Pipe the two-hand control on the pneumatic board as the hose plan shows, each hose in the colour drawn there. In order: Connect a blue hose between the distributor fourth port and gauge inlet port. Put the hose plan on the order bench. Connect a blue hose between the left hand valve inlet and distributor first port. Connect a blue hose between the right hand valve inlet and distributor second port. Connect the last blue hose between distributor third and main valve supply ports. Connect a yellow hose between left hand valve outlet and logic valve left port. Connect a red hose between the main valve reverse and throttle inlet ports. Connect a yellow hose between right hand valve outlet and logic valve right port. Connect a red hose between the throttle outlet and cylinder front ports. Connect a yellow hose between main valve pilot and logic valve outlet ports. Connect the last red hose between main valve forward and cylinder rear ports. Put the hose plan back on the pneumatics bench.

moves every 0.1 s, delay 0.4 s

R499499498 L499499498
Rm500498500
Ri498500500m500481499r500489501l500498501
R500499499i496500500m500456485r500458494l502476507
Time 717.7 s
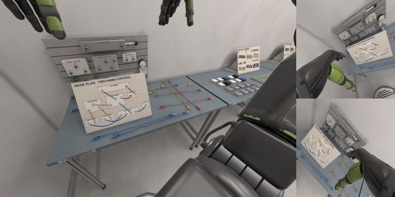C539 R525500351499600499438500579096t515488623i521606624m504606625r487607622l472604602e588500301 L463502302501600500561499421096t515512623i521394624m504394625r487393622l472396602e431489232 E462539

Ri495500500m502444462r502436467l506446496
Rm502457456r503448447l507438468 L500499499
Ri498500500m502481468r502475456l504461454
Rl502488462
Rm500499494
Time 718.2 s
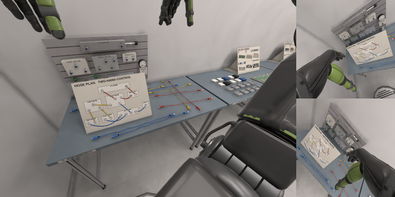C539 R525500351499600499438500579092t515488623i519606624m504585623r487592623l472598605e588500301 L463502302501600500561499421096t515512623i521394624m504394625r487393622l472396602e431489232 E462539

Rm500500495r500500495l501500494
Rr500501496l500500498 Lm500502500
Rr500501496 Li498500500m500519499r500511501l500502501
Li496500500m500544485r500542494l502524507
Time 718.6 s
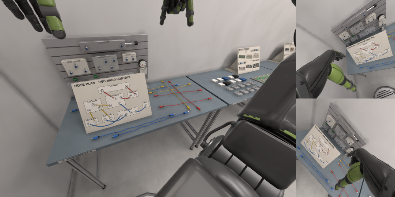C539 R525500351499600499438500579071t515488623i516605624m506544579r490540571l478539565e588500301 L463502302501600500561499421096t515512623i521394624m504394625r487393622l472396602e432489233 E462539

Li495500500m501556462r502564467l506554496
Lm502543456r503552448l507562468
Li498500500m502519468r502525453l504539454
Lr501504475l502512462
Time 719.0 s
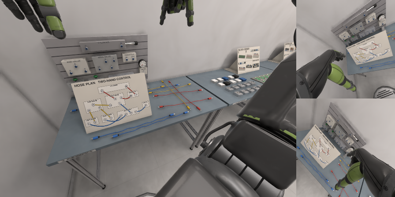C539 R525500351499600499438500579072t515488623i516605624m506544574r490540567l478539560e589500301 L463502302501600500561499421096t515512623i520394624m504405625r487400622l472397603e432489233 E462539

Lm501501494
Lm500500495r500500498
Lr500500498l500500498 B499497497
B497489491
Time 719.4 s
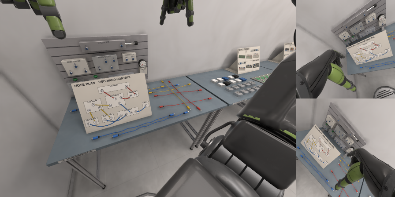C539 R525500351499600499438500579072t515488623i516605624m506544574r490540566l478539560e589500301 L463502302501600500561499421071t515512623i516396624m506456582r490460575l478462577e432489233 E462539

B495478482
B492467473
B489458465
B487453460
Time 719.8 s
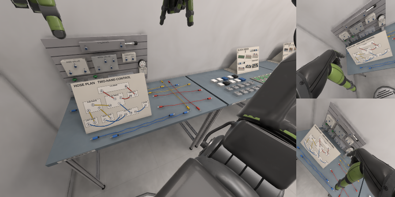C539 R525500351499600499438500579072t515488623i516605624m506544574r490540566l478539560e589500301 L463502302502600500561499421072t515512623i516395624m506456575r490460567l479461560e432489232 E462539

B485449457
B485448456
B486449457
B487454461
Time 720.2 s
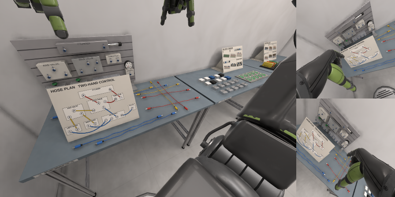C539 R526500351500600499438500579072t515488623i516605624m506544574r490540566l478539560e591500301 L463502303502600500561499421072t515512623i516395624m506456574r490460566l478461560e434489233 E462539

B489460466
B492470474
B495480483
B498490492
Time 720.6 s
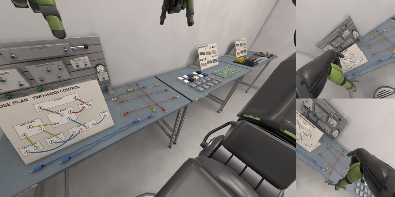C539 R525500351499600499438500579072t515488623i516605624m506544574r490540566l478539560e584500300 L463502302501600500561499421072t515512623i516395624m506456574r490460566l478461560e428489230 E462539

L495500497
hold
hold
hold
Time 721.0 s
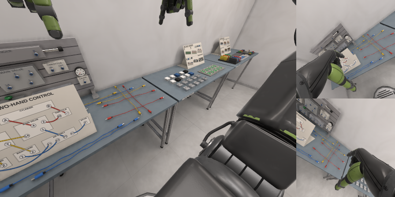C539 R524500350499600499438500579072t515488623i516605624m506544574r490540566l478539560e586500300 L462502302501600500561500421072t515512623i516395624m506456574r490460566l478461560e429489231 E462539

hold
hold
hold
hold
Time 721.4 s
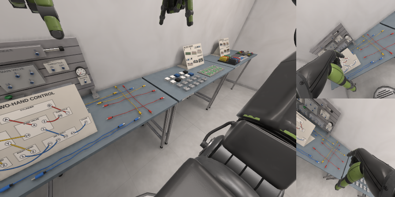C539 R525500351499600499438500579072t515488623i516605624m506544574r490540566l478539560e589500301 L462502302502600500561499421072t515512623i516395624m506456574r490460566l478461560e432489233 E462539

hold
hold
R501495499e501497501 L501495499e502496501
R501488499e501490501 L501488499e502488501
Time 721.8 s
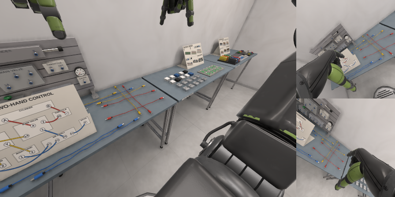C539 R525500351499600499438500579072t515488623i516605624m506544574r490540566l478539560e588500301 L463502302501600500561499421072t515512623i516395624m506456574r490460566l478461560e431489232 E462539

R500479499e500481500 L500480499e502481501
R499474498e499477499 L499475498e502478501
R498473498e498476500 L498473498e503477501
R499476498e500478500 L499476498e502478501
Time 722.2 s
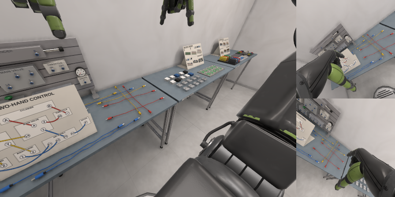C539 R525500351499600499438500579072t515488623i516605624m506544574r490540566l478539560e589500301 L463502302501600500561499421072t515512623i516395624m506456574r490460566l478461560e432489233 E462539

R500482499e503482501 L500483499e499480501
R500491499 L500491499
L500497498
R500499498
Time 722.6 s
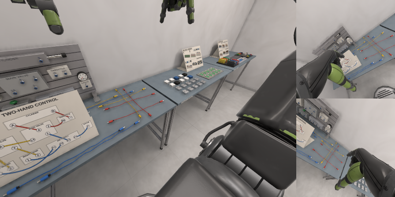C539 R525499351499600499438500579072t515488623i516605624m506544574r490540566l478539560e588499300 L463500302501600500561499421072t515512623i516395624m506456574r490460566l478461560e432488232 E462539

hold
hold
E501500
E514499
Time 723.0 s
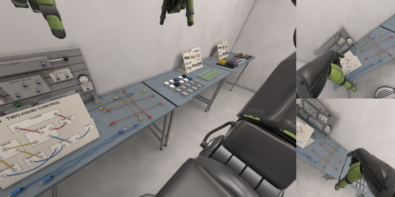C539 R525500351499600499438500579072t515488623i516605624m506544574r490540566l478539560e588500300 L463502302501600500561499421072t515512623i516395624m506456574r490460566l478461560e432488232 E462539

E541498
E575497
E603497
E615496
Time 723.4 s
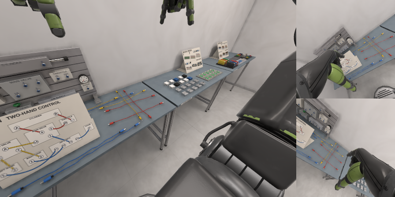C539 R526500351499600499439500579072t515488623i516605624m506544574r490540566l478539560e588500300 L463501302501600500561499421072t515512623i516395624m506456574r490460566l478461560e432488233 E462539

E607496
E580497
hold
hold
